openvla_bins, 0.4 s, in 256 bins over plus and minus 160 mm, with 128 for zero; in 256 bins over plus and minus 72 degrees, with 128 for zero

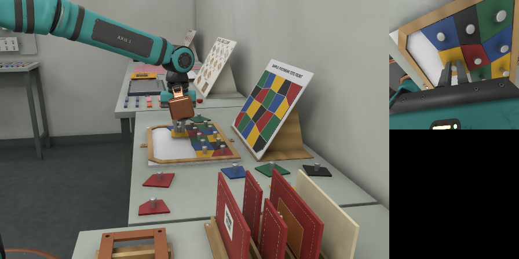R -50 -5 1132, 1 95 32, 100 -2 2, 13. Camera 383, -1 -95 -31

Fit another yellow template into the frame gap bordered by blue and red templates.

130 130 130 127 128 129 75
